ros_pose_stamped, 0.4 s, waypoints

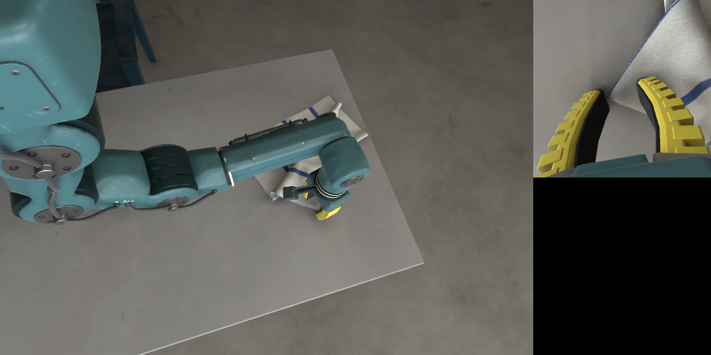R 380 -49 11, 1 0 -100, -22 98 0, 35. Camera 121 -228 817, 19 31 -93, 95 -30 10
pose: {position: {x: 0.3797, y: -0.0489, z: 0.0108}, orientation: {x: -0.110, y: 0.994, z: -0.001, w: 0.004}}
gripper: {position: 0.0349}

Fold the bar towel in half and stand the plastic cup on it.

pose: {position: {x: 0.3794, y: -0.0509, z: 0.0044}, orientation: {x: -0.113, y: 0.994, z: 0.002, w: 0.003}}
gripper: {position: 0.0333}
